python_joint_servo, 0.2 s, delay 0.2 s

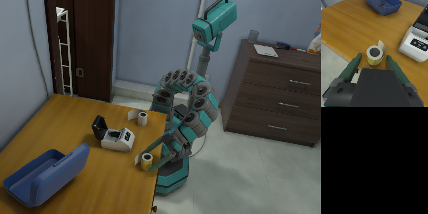R joints -40 10 -17 12 -18 28 78, 514 452 788, 73 -21 -66, -28 -96 0, 75. Torso joints 214. Camera 1010 992 1539, -57 -60 -56, -78 61 14
arm.servo_j([-0.690, 0.173, -0.299, 0.213, -0.321, 0.491, 1.354])
arm.gripper.move(0.075)
torso.move(0.214)

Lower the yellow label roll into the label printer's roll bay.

arm.gripper.move(0.037)
